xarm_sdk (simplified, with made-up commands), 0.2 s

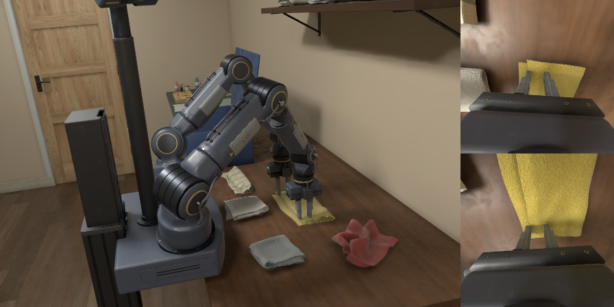R 479 50 26, 0 0 -100, 100 0 0, 26. L 474 255 26, 0 0 -100, 100 0 0, 27. Base. Camera 20 -1136 711, 17 93 -33, 97 -21 -8
right.set_servo_cartesian([479.0, 50.1, 25.5, 180.0, 0.2, 90.2])
right.set_gripper_position(202)
left.set_servo_cartesian([474.5, 255.4, 26.1, 179.8, 0.0, 90.2])
left.set_gripper_position(206)
base.move(0.0, 0.0, 0.0)

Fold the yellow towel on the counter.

right.set_servo_cartesian([478.5, 50.2, 23.8, 180.0, 0.2, 90.2])
left.set_servo_cartesian([474.9, 255.1, 24.2, 179.8, 0.0, 90.2])
base.move(0.2, 0.0, 0.0)
